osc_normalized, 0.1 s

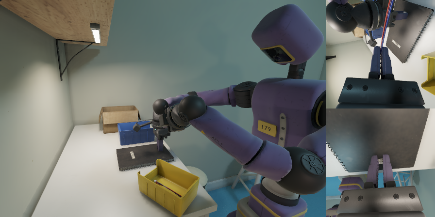R 400 -258 26, 0 0 -100, 0 -100 0, 8. L 421 -142 172, 0 -86 -50, 0 50 -86, 2. Camera 608 317 349, -34 -91 -24, -94 35 3

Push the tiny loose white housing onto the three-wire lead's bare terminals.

[0.048, 0.004, 0.063, 0.015, -0.003, 0.000, 1.00, 0.000, 0.000, 0.000, 0.000, 0.000, 0.000, 0.99]
